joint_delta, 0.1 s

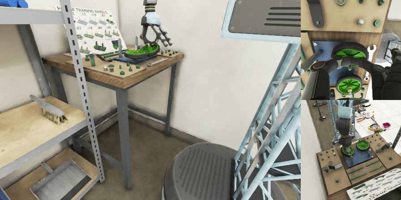R joints 12 40 -17 111 15 36 146, 594 -255 877, -9 1 -100, -99 7 9, 0, tips 0 -10 157, 30 117 163, 0 5 159, -30 118 163. Torso joints 530. Base. Camera 146 586 1012, 40 -78 -49, -88 -48 3

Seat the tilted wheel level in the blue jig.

R501498498499499503499500t500504498i500492505m500493496r500492506
